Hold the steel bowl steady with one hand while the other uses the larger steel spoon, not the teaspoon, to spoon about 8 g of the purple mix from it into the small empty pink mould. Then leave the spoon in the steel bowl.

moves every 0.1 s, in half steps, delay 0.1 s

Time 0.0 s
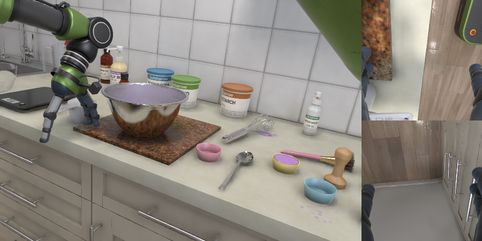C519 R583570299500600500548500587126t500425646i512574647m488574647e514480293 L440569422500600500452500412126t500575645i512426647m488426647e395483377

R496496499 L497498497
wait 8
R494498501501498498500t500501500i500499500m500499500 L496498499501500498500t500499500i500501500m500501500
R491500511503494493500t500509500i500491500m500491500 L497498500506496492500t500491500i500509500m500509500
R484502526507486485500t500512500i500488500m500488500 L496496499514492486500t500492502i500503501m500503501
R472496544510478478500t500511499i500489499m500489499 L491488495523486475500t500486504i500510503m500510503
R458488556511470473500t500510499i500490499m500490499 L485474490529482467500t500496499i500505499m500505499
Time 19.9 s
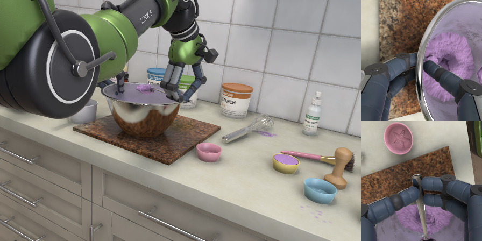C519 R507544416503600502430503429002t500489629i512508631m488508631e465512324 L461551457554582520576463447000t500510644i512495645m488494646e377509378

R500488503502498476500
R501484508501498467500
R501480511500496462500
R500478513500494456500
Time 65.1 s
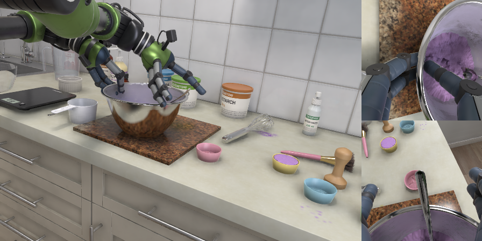C519 R507541422563561452438501421121t500430646i512568647m488569647e454489350 L461551457554582520576463447000t500511645i512496645m488495646e377509378

R496496492518474487500t500505501i500496501m500496501
R498494490522468482500t500504500i500495500m500495500
R498494490523464480500t500511500i500489500m500489500
R498496490525462479500t500510499i500490499m500490499
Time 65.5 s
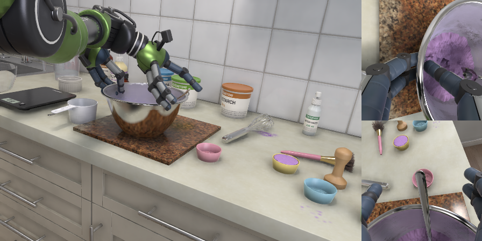C519 R507541422573561467450513414107t500437646i512562647m488562647e452501340 L461551457554582520576463447000t500511645i512496645m488495646e377509378

R499496489525462479500t500510499i500490499m500490499
R499496489526462480500t500510500i500489500m500489500
R499496489528462479500t500512500i500488500m500488500
R499496489528462479500t500512500i500488500m500488500
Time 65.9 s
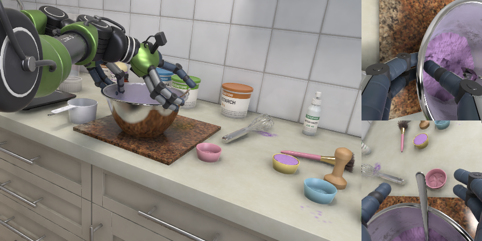C519 R507540421583555491471530409081t500451646i512548647m488549647e450513325 L461551457554582520576463447000t500511645i512496645m488495646e377509378

R499498489528462479500t500511500i500488500m500488500
R499498489526462477500t500512500i500488500m500488500
R499500489525462479500t500512500i500488500m500488500
R498500490526462480500t500512500i500488500m500488500
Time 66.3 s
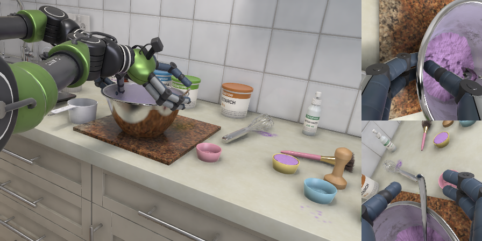C519 R507540421588545516494545411052t500465646i512534647m488534647e450521311 L461551457554582520576463447000t500511645i512496645m488495646e377509378

R499502492526462480500t500511500i500488500m500488500
R500502490528462479500t500503499i500498499m500498499
R502504491525462479500t500502500i500498500m500498500
R501504493523464480500t500502500i500499500m500499500
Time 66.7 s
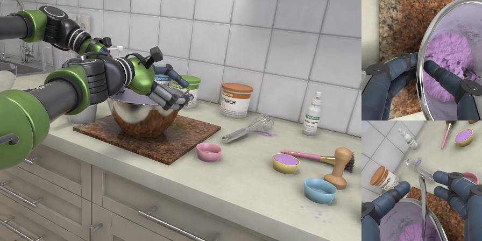C519 R507539420587531539516557420031t500476645i512524646m488524646e450525299 L461551457554582520576463447000t500511645i512496645m488495646e378509378

R499506494521466484500t500507498i500495499m500495499
R499504494516472487500t500503500i500496500m500496500
R495504496510478490500t500503499
R497500497508488493500t500499501i500500501m500500501
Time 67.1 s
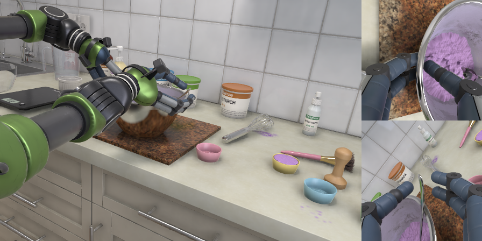C519 R507540420581518556535563430023t500480645i512520646m488521646e451526293 L461551457554582520576463447000t500511645i512496645m488495646e378509378

Rm500499500
hold
Ri500499500
hold
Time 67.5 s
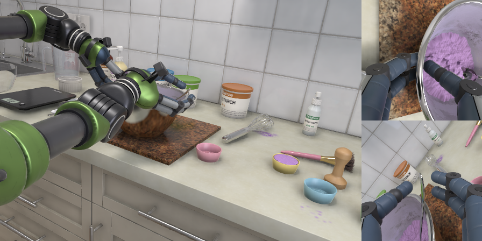C519 R506540420579515560538564433024t500479645i512521647m488520646e451526291 L461551457554582520576463447000t500511645i512496645m488495646e378509378

hold
hold
hold
R500498500
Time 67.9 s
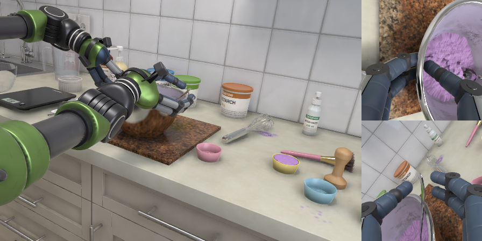C519 R507540420579515560538564433024t500479645i512520647m488520646e451526292 L461551457554582520576463447000t500511645i512496645m488495646e378509378

hold
hold
hold
hold
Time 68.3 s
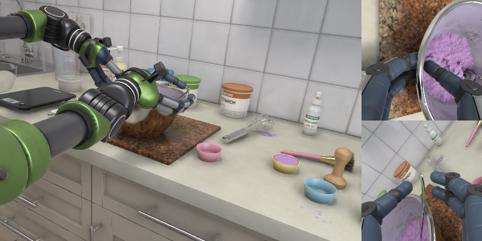C519 R507540420579515560538564433024t500479645i512520647m488520646e451526292 L461551457554582520576463447000t500511645i512496645m488495646e378509378

hold
hold
hold
R498502499
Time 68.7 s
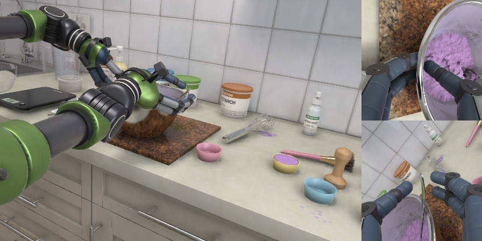C519 R507540420579515560538564433024t500479645i512520647m488520646e451526292 L461551457554582520576463447000t500511645i512496645m488495646e378509378

R496504499
hold
hold
hold
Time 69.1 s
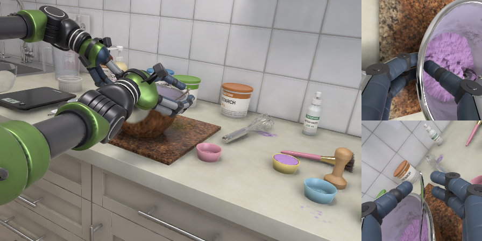C519 R506541421579515560538564433024t500479645i512520647m488520646e451526292 L461551457554582520576463447000t500511645i512496645m488495646e378509378

R500498497t500504500i500495500m500496500
Rt500505500
Rt500505500i500495500m500496500
Rt500505500i500494500m500496500
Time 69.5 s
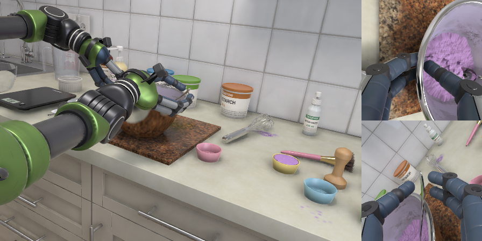C519 R506541420579515560538564433016t500483645i512516647m488517646e451526292 L461551457554582520576463447000t500511645i512496645m488495646e378509378

Rt500505500i500495500m500496500
Rt500505500i500494500m500496500
Rt500505500i500494500m500495500
Rt500505500i500494500m500495500
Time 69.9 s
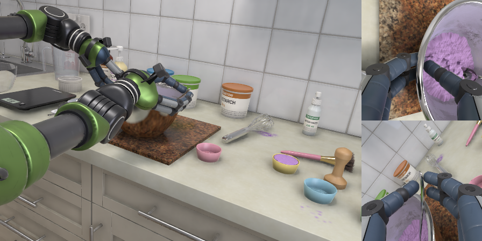C519 R506541420579515560538564433005t500489645i512510647m488512646e451526292 L461551457554582520576463447000t500511645i512496645m488495646e378509378

Rt500505500i500495500m500495500
Rt500500499i500499499m500495500
Rt500502499i500497499m500498500
Rt500511495i500490496m500494497
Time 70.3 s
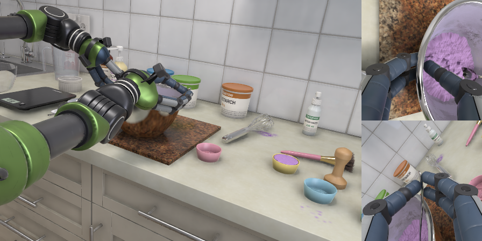C519 R506541420579515560538564433000t500490646i512508647m488507647e451526292 L461551457554582520576463447000t500511645i512496645m488495646e378509378

Rt500520490i500484493m500488494
Rt500525486i500479489m500483491
Ri500479489
hold
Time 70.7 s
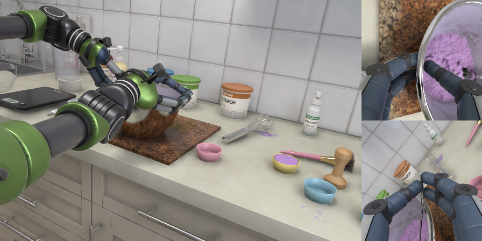C519 R506541420579515560538564433000t500494645i512507647m488506646e451526292 L461551457554582520576463447000t500511645i512496645m488495646e378509378

Rt500522487
hold
hold
hold
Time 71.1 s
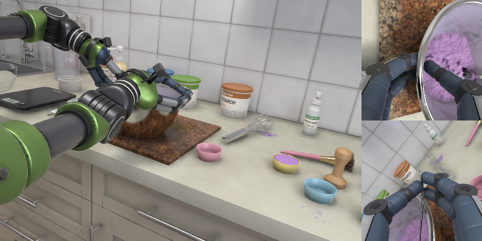C519 R506541420579515560538564433000t500494645i512507647m488506646e451526292 L461551457554582520576463447000t500511645i512496645m488495646e378509378

hold
hold
hold
hold
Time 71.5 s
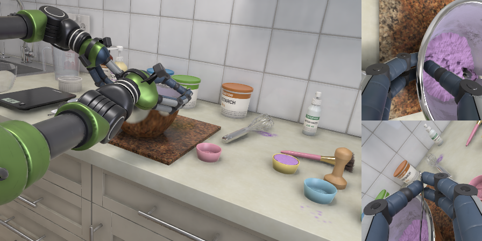C519 R506541420579515560538564433000t500494645i512507647m488506646e451526292 L461551457554582520576463447000t500511645i512496645m488495646e378509378

hold
Ri500478488m500483491
hold
hold
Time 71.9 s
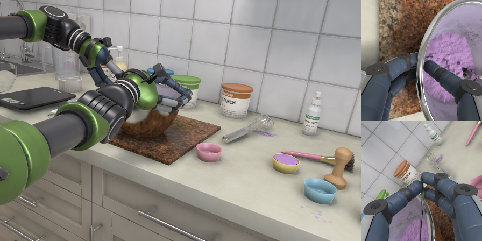C519 R506541420579515560538564433000t500494645i512507647m488506646e451526292 L461551457554582520576463447000t500511645i512496645m488495646e378509378

hold
hold
hold
hold
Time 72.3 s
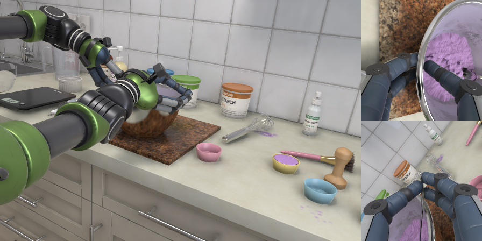C519 R506541420579515560538564433000t500494645i512507647m488506646e451526292 L461551457554582520576463447000t500511645i512496645m488495646e378509378

hold
hold
hold
hold
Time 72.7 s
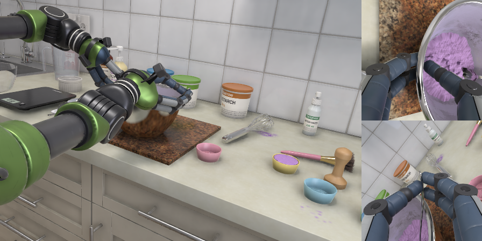C519 R506541420579515560538564433000t500494645i512507647m488506646e451526292 L461551457554582520576463447000t500511645i512496645m488495646e378509378

hold
hold
hold
hold
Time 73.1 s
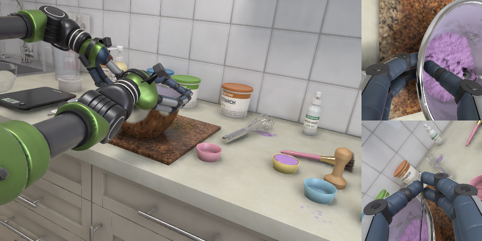C519 R506541420579515560538564433000t500494645i512507647m488506646e451526292 L461551457554582520576463447000t500511645i512496645m488495646e378509378

hold
hold
hold
hold
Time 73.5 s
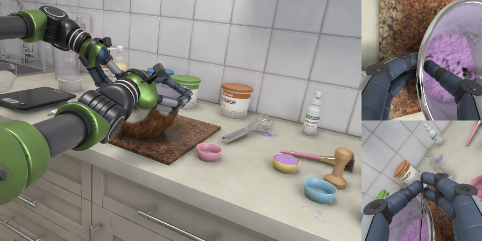C519 R506541420579515560538564433000t500494645i512507647m488506646e451526292 L461551457554582520576463447000t500511645i512496645m488495646e378509378

hold
hold
hold
hold
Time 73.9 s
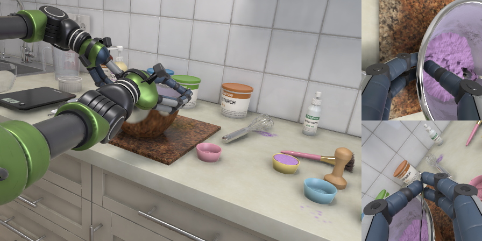C519 R506541420579515560538564433000t500494645i512507647m488506646e451526292 L461551457554582520576463447000t500511645i512496645m488495646e378509378

hold
R496498499500502500500
R490498500500506500500
R483496499499510502500
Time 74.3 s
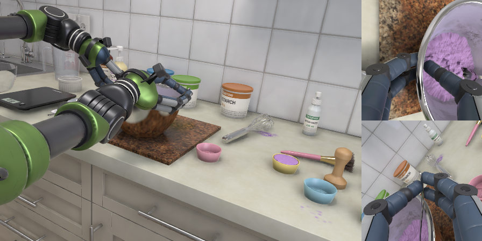C519 R506541420579515559538564433000t500494645i512507647m488506646e451526292 L461551457554582520576463447000t500511645i512496645m488495646e378509378

R478496495500514503500
R480494489505514507500t500521488
R487494484510516510500
R492494481514514514500
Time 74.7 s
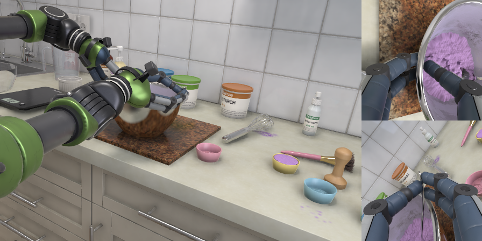C519 R503540420583516554532565431000t500494645i512506647m488506646e451526293 L461551457554582520576463447000t500511645i512496645m488495646e378509378

R498496478520514516500
R499494476523512516500
R501496473527514517500m500481490
R501496470530514517500
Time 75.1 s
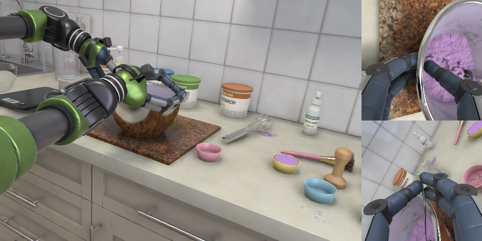C519 R503540417585518550522574437000t500494645i512506647m488507646e450526293 L461551457554582520576463447000t500511645i512496645m488495646e378509378

R501496467533514516500
R499496466536514516500
R499498466537514514500
R499498469538512513500
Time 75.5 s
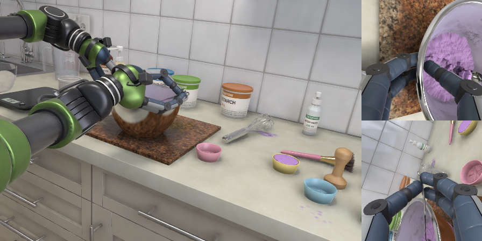C519 R503539412587517547510586450000t500494645i512506647m488507646e449526293 L461551457554582520576463447000t500511645i512496645m488495646e378509378

R501500470540512511500
R501500473538512510500
R500502474535512508500
R499500482529510505500
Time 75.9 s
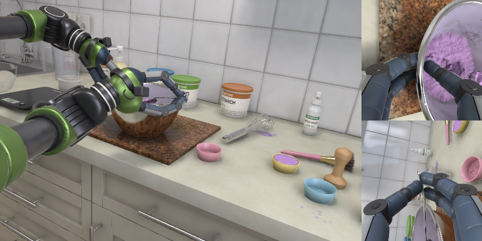C519 R503540407589513544502595468000t500494645i512506647m488507646e449526293 L461551457554582520576463447000t500511645i512496645m488495646e378509378

R500500484522508505500
R500500490515506504500
hold
hold
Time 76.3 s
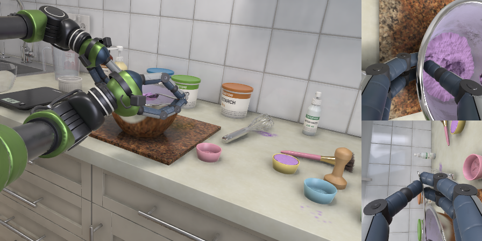C519 R503540405590511542498598479000t500494645i512506647m488507646e449526295 L461551457554582520576463447000t500511645i512496645m488495646e378509378

hold
hold
hold
R505494491505500504500
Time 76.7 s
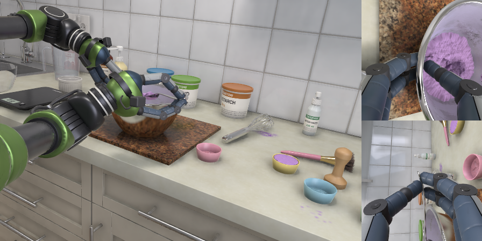C519 R503540405590511541498598480000t500494645i512506647m488507646e449526296 L461551457554582520576463447000t500511645i512496645m488495646e378509378

R513492484508502509500t500521489m500480489
R524488473512506517500
R536484465514508521500
R552482455512510520500
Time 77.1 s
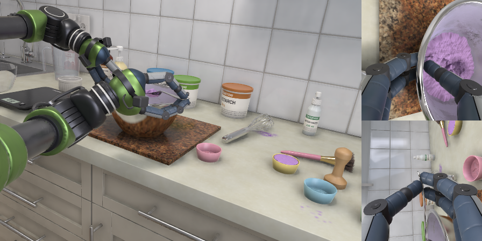C519 R506539403590514541492598484000t500494645i512506647m488507646e449526294 L461551457554582520576463447000t500511645i512496645m488495646e378509378

R567482446509510518500
R579486440503510513500
R589488438500510510500
R593490436494510508500
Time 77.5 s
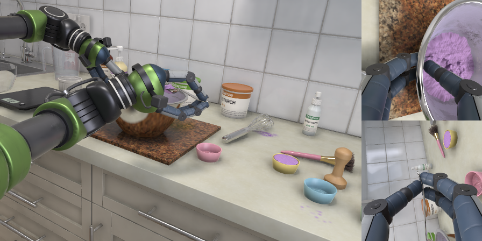C519 R516537395591521537482598489000t500493645i512505647m488507646e450527289 L461551457554582520576463447000t500511645i512496645m488495646e378509378

R593494436489510504500
R586500438482512503500
R577510446475512503500
R557518458468512505500
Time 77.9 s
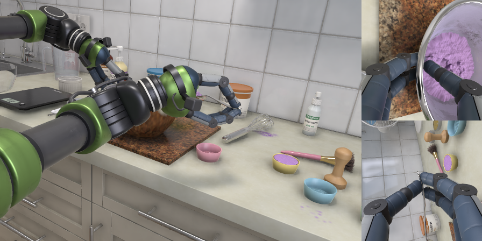C519 R530537386592526530479596483000t500493645i512505647m488507646e450528284 L461551457554582520576463447000t500511645i512496645m488495646e378509378

R538528472461512504500
R520532485458512505500
R509532495455514505500
R500524503455514505500
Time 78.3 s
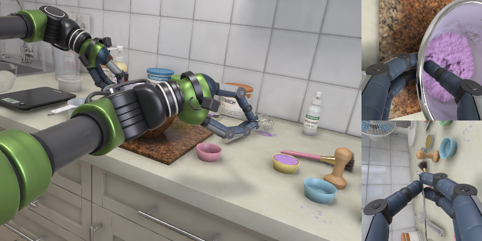C519 R537541381593533517475590465000t500493645i512505647m488507646e451527284 L461551457554582520576463447000t500511645i512496645m488495646e378509378

R495516509454514506500
R492506514457514506500
R491496518459514506500
R489494517468512505500
